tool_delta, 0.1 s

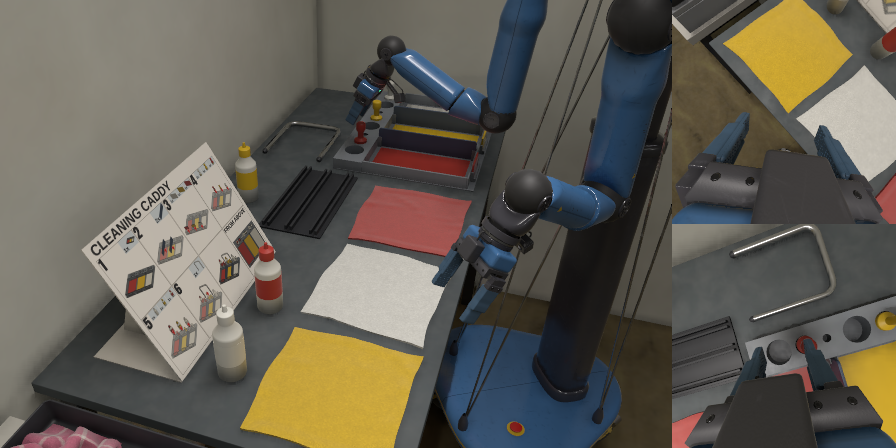R 58 752 1674, -39 90 19, 44 0 90, 55. L 209 729 852, -47 86 -17, -34 0 94, 94. Base. Camera 1708, 0 56 83, 100 0 0

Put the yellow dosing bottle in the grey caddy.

R512457496504501494500 L500500500
